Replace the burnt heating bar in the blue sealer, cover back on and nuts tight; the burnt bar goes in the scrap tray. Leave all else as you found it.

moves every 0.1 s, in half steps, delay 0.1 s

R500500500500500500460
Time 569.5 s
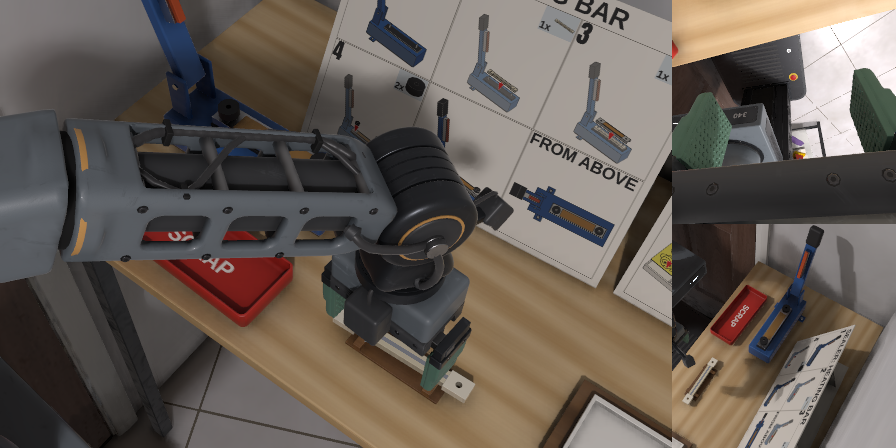C554 R513659332500600500575500434094e436585307

R496504518500506500460
R489508545500516500460
R482512576500524500500
R479516598500532500500
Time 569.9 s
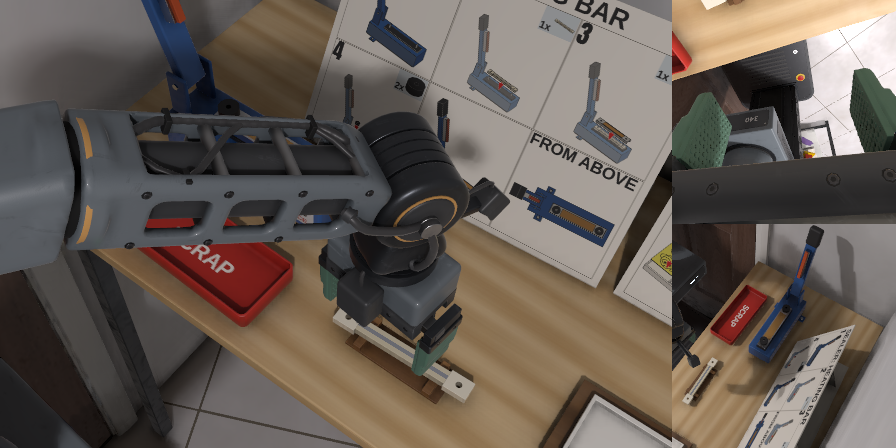C554 R511660338500600499570500429091e436585308

R476520609502538500465
R473520613502538500500
R473520613502538500500
R475518613502538500500
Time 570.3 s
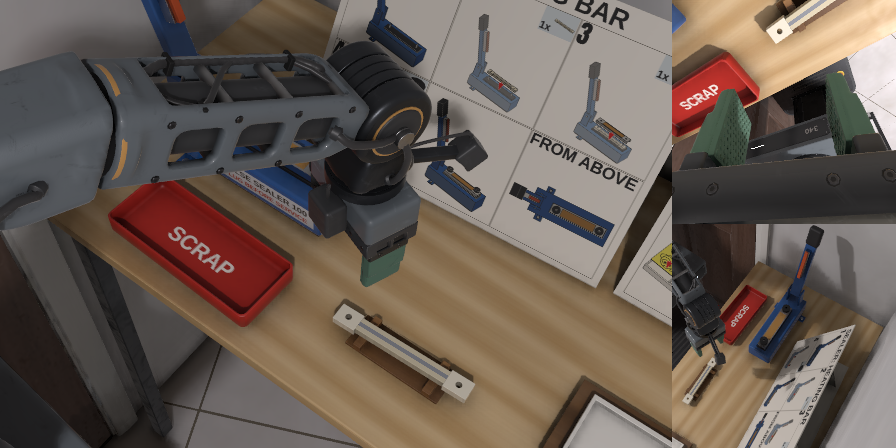C554 R506664361500600499549500413055e440587315

R475520613502538500500
R473520613502538499500
R475518607502540499500
R478516600502540500500
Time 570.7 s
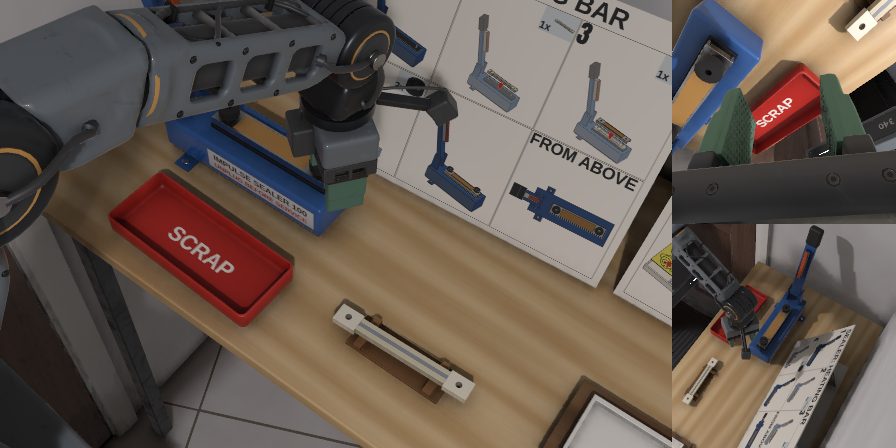C554 R501669384500600500523499403052e444591326

R483514582502532500500
R485512562502522500500
R491506537502512500500
hold
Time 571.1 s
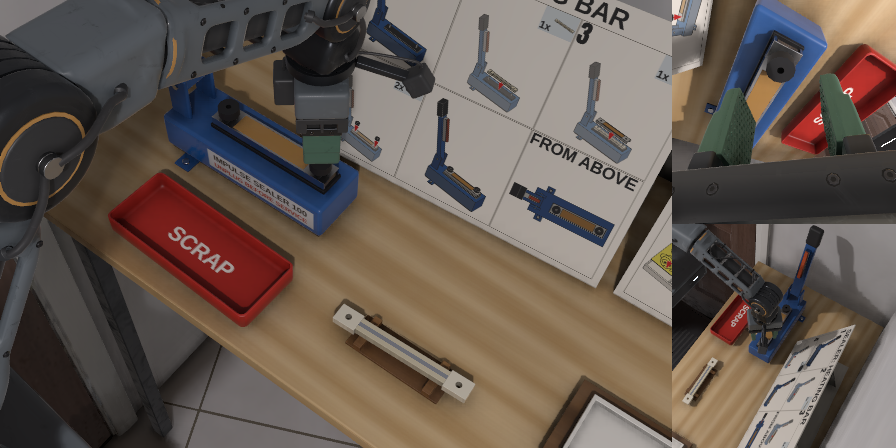C554 R497671400500600500502500400052e447596336

hold
hold
R500502500500500500488
R502516499
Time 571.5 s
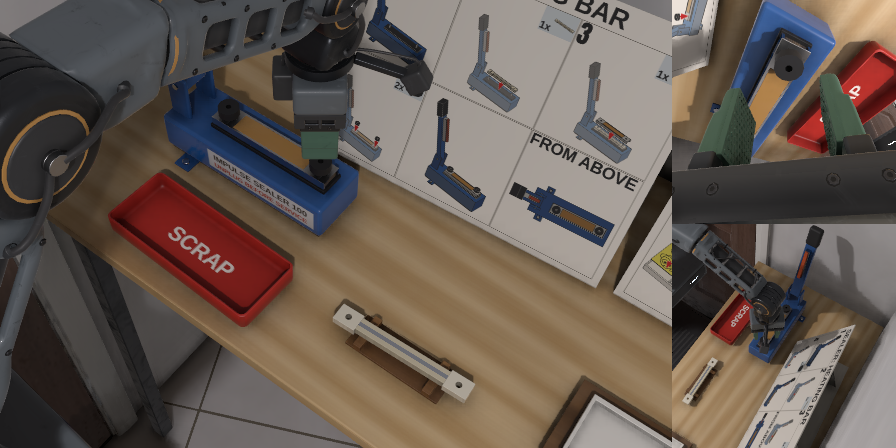C554 R497671401500600500501500400052e447597337

R503530495
R502540492500502500500
R501542494
R501538496
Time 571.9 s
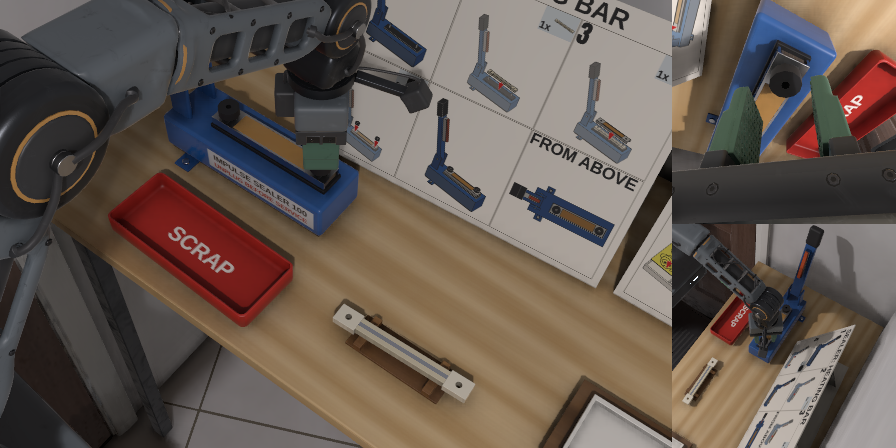C554 R497678400500600500501500400040e448598338

R502532499
R500522500
R500516500
R500508500
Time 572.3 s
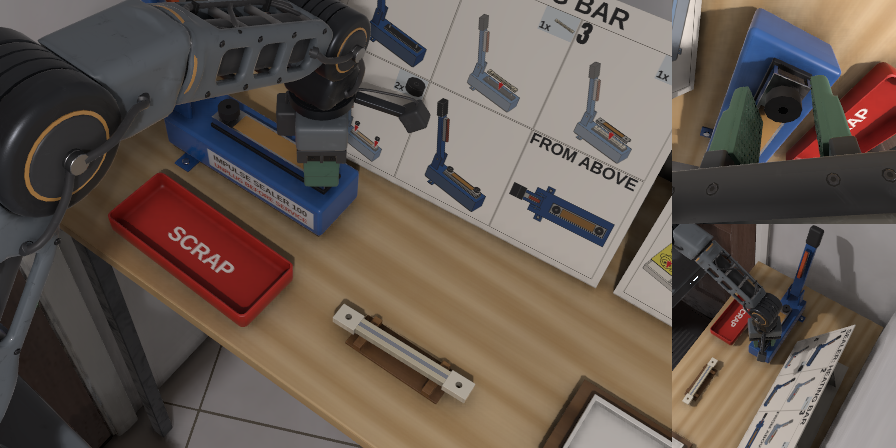C554 R498684400500600500500500400040e449599339

hold
hold
R500500500500500500473
hold
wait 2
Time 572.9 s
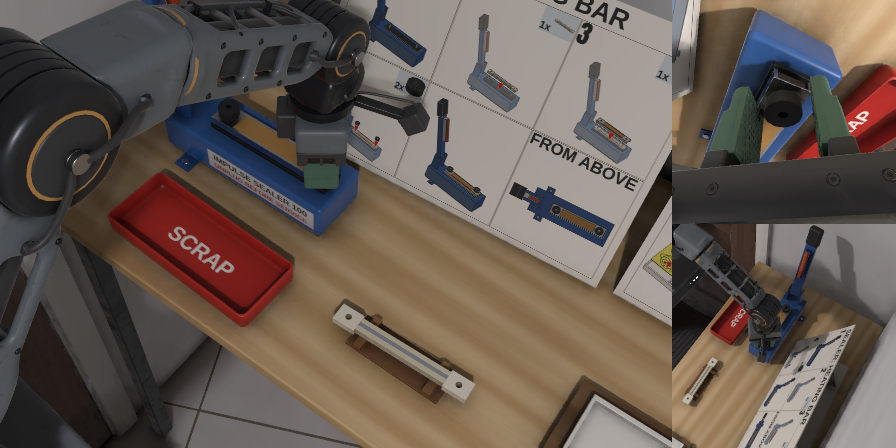C554 R498685400500600500501500400035e449599339

hold
hold
R500500498500476500500
R500500498498436500500
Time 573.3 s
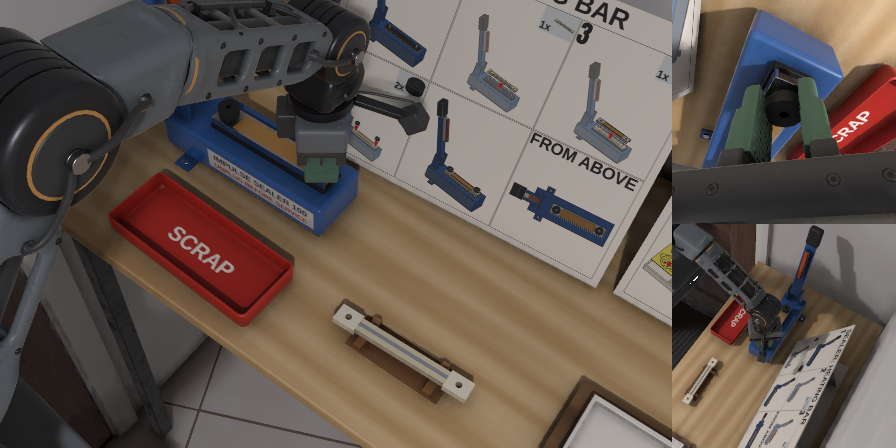C554 R498685400500600500501500400023e449599339

R500500498498406500500
R500498498498396500500
R500498498499394498500
R500498498500394498500
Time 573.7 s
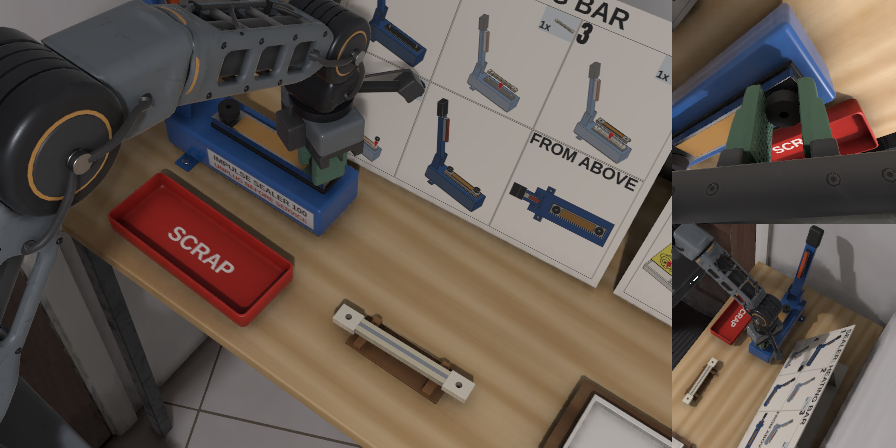C554 R498685400500600500556500417023e450600339

R500498498499394498500
R500498498499394498500
R500498498499394498500
R500498498500394498500
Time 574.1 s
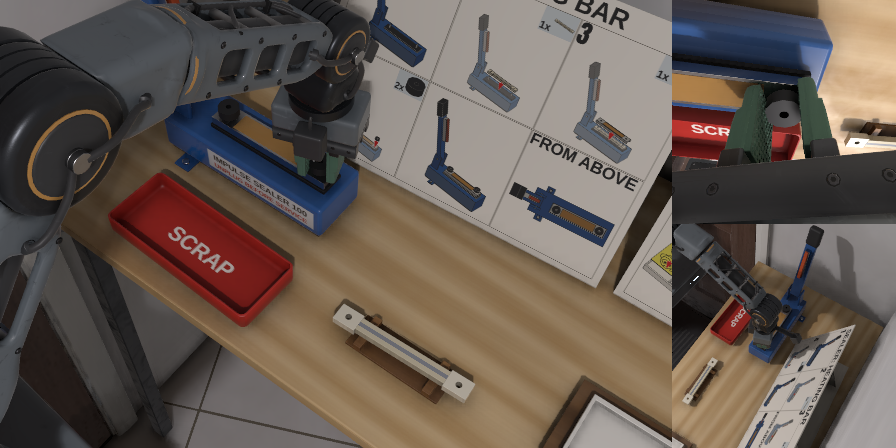C554 R497685400500600500598500479023e449599339

R501498496500394498500
R503498497499394498500
R503498497499394498500
R503498497500394498500
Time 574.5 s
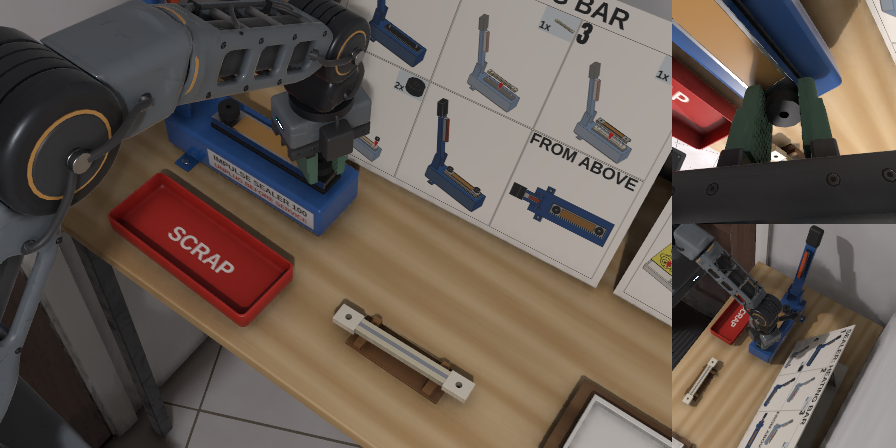C554 R497685400499600500585501553023e449599339

R502498499500394498500
R502498499500394498500
R502498499500394498500
R502498499500396498500
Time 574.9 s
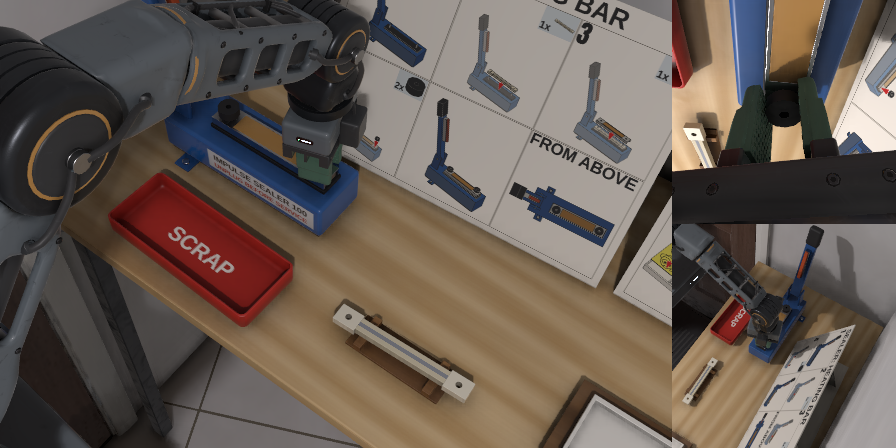C554 R497685400499600500524501597023e449600339

R502498499500418498500
R502498499500458498500
hold
hold
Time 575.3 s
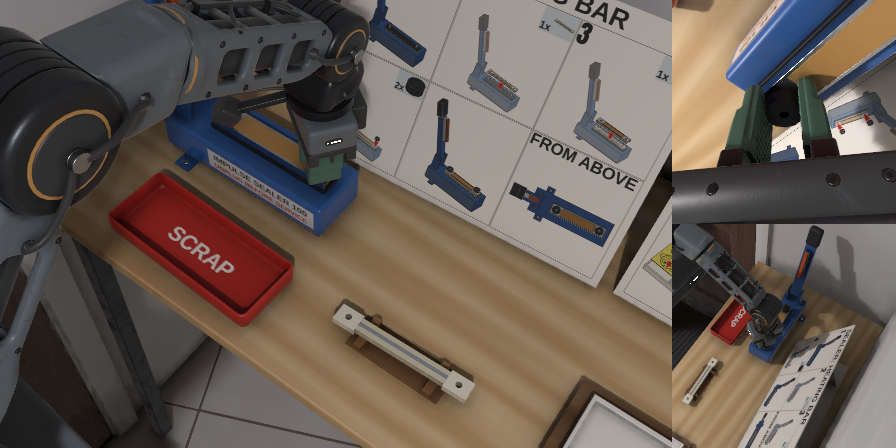C554 R497685400499600499469500595023e449600339

R502498499500498498515
R502498499500504498508
R502498499500544500500
R502498499502588500500
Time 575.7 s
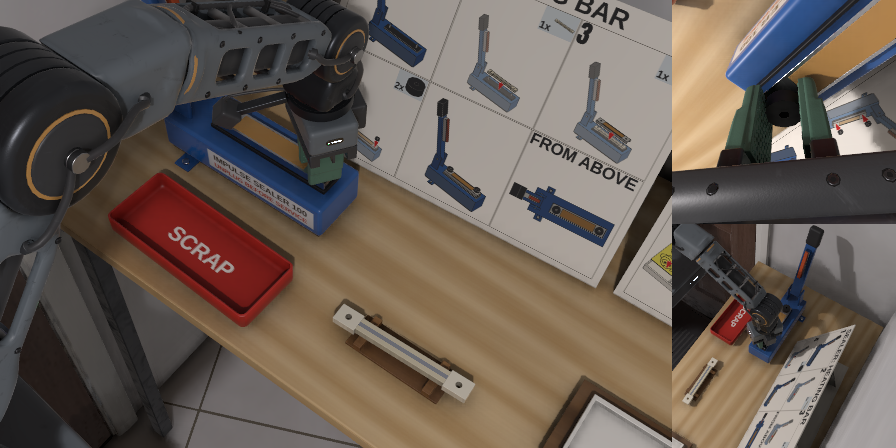C554 R497685400500600500469500595025e449599339

R502500500502610500500
R500500500500614500500
R500500500500614500500
R500500502500614500500
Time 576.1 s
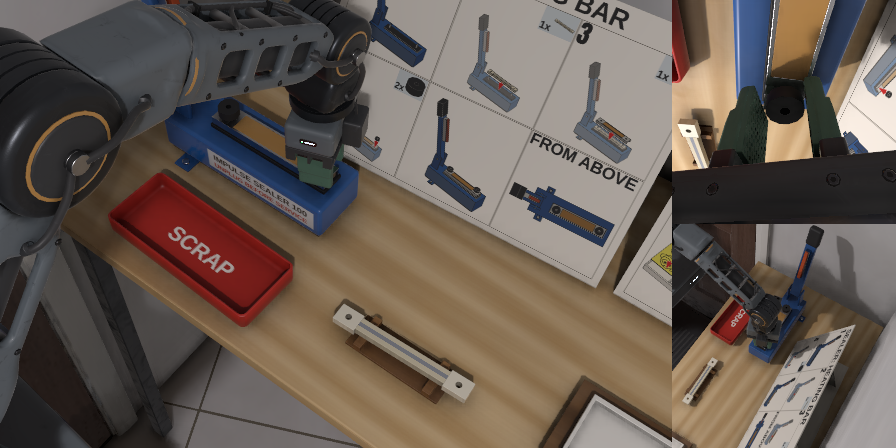C554 R498685399500600500539500592031e449599339

R500500500500614500500
R500500500500614502500
R500500500500616502500
R500500500500616500500
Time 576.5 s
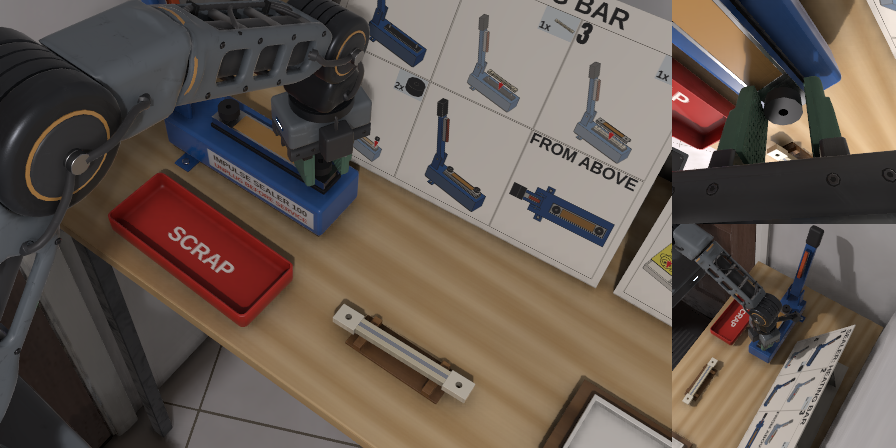C554 R498685399500600500595500533031e449599339

R500500500500614500500
R500500500500614500500
R500500500500616500500
R500500500502614500500
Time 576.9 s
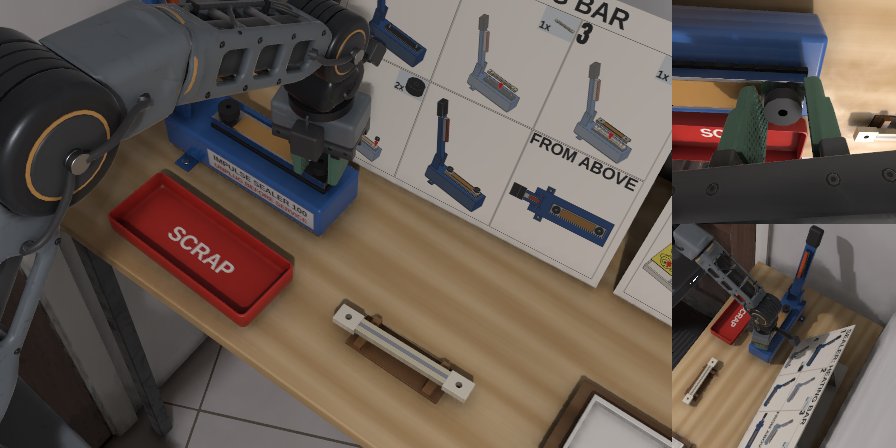C554 R498685399500600500587500451031e449599339

R500500500502614500500
R500500500500616502500
R500500500500614502500
R500500500500614500500
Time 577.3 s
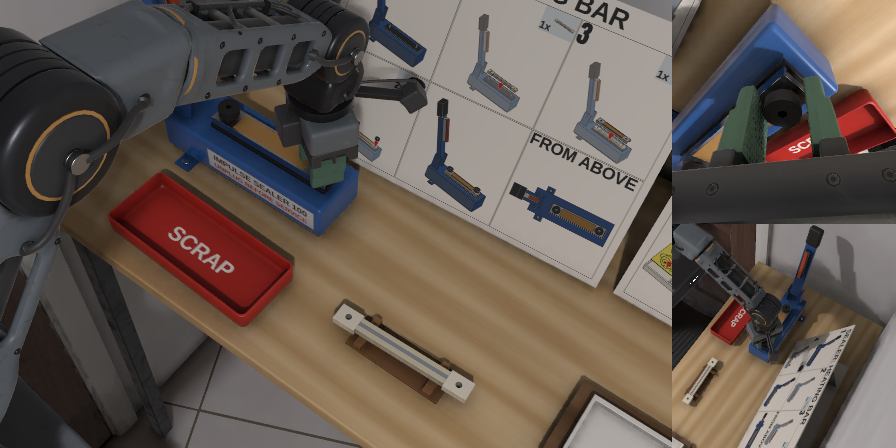C554 R498685400500600500522500402031e449599339

R500500500500616500500
R500500500500616500500
R500500500502614500500
R500500500502606500487
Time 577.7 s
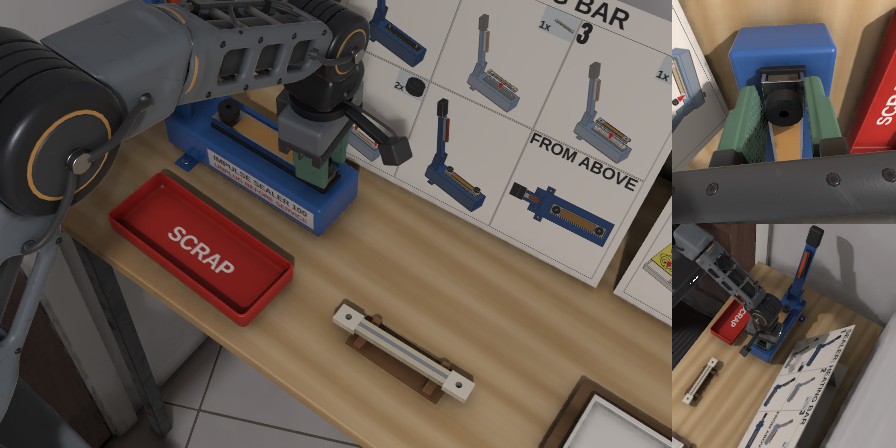C554 R498685400500600500442500419031e449600339

R500498500500570500500
R500500500500522500500
R500500500500460500500
R500500500500412500500
